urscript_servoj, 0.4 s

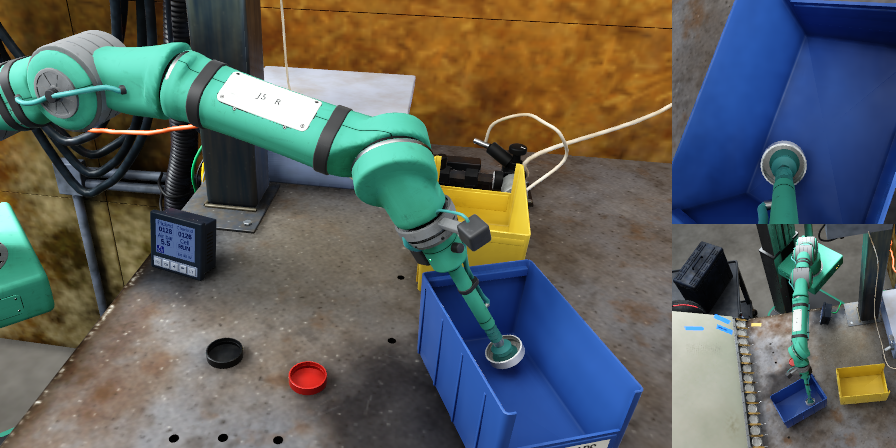R joints 54 53 9 40 -155 -56 40, 610 -699 931, 40 -33 -85, -91 -16 -37, 0. Torso joints 505. Camera 90 -1052 1473, 50 70 -51, 82 -58 1
servoj([0.9511, 0.9271, 0.1530, 0.7029, -2.6974, -0.9727, 0.6979])
rq_move(255)
set_torso([0.505])

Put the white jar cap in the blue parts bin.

servoj([0.9506, 0.9600, 0.1460, 0.6817, -2.6959, -0.9754, 0.6997])
rq_move(0)
